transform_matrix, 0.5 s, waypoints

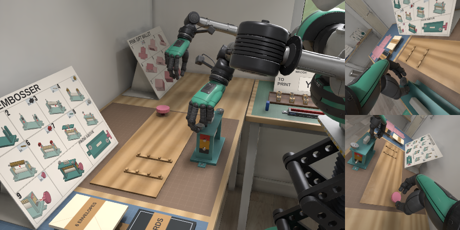R 552 -340 914, 0 1 -100, 50 87 1, 28, tips 15 25 124, 23 69 126, 6 68 126, -10 40 66, -21 39 60. L 459 -4 864, 0 0 -100, -64 -77 0, 29, tips 15 -25 125, 24 -69 126, 6 -69 126, -10 -41 66, -21 -39 59. Base. Camera 459 859 1295, 9 -90 -42, -99 -10 1
right matrix: -0.867 0.498 0.000 0.552 0.498 0.867 0.007 -0.340 0.003 0.006 -1.000 0.914; gripper: 0.028; thumb: 0.015 0.025 0.124; index: 0.023 0.069 0.126; middle: 0.006 0.068 0.126; ring: -0.010 0.040 0.066; little: -0.021 0.039 0.060
left matrix: 0.768 -0.640 -0.003 0.459 -0.640 -0.768 0.000 -0.004 -0.002 0.002 -1.000 0.864; gripper: 0.029; thumb: 0.015 -0.025 0.125; index: 0.024 -0.069 0.126; middle: 0.006 -0.069 0.126; ring: -0.010 -0.041 0.066; little: -0.021 -0.039 0.059
base: 0.000 0.000 0.000

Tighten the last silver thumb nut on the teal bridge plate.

right matrix: -0.867 0.498 -0.001 0.552 0.498 0.867 0.008 -0.340 0.004 0.006 -1.000 0.913; thumb: 0.014 0.024 0.124
left matrix: 0.768 -0.640 -0.008 0.458 -0.640 -0.768 0.004 -0.004 -0.009 0.002 -1.000 0.863; gripper: 0.007; thumb: 0.015 -0.034 0.123; index: 0.024 -0.063 0.126; middle: 0.006 -0.063 0.124
